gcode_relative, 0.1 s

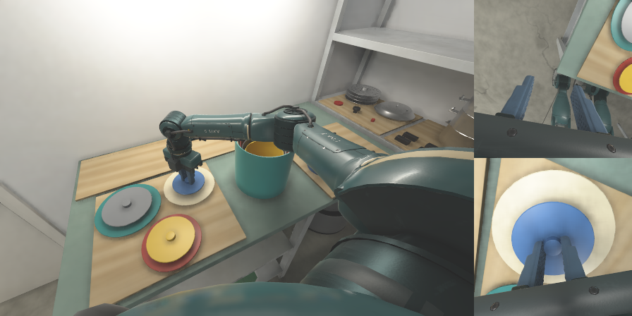R 546 -160 44, 0 1 -100, -91 -42 0, 22. L 420 274 282, 0 0 -100, 0 -100 0, 50. Base. Head -35 42. Camera 98 -48 526, 61 -43 -67, -57 -82 0

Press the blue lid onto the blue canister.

T1 G91 G1 X-0.2 Y-1.1 Z7.4 A0.0 B0.0 C0.0 S0.0
